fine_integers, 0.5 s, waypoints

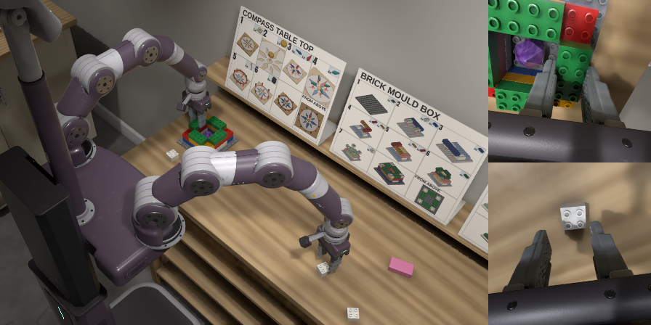R 400 -507 73, 0 -1 -100, 29 96 0, 44. L 534 175 71, 0 -1 -100, -3 100 -1, 30. Base. Camera -408 -893 1448, 49 44 -75, 68 -73 2
39962,-50740,7267,4666,31036,-78,4448,53360,17549,7143,506,-31393,98,3048,0,0,0

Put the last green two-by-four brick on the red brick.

39963,-50766,7222,4714,31060,22,4448,53303,17530,6106,413,-31341,96,0,2,-9,0
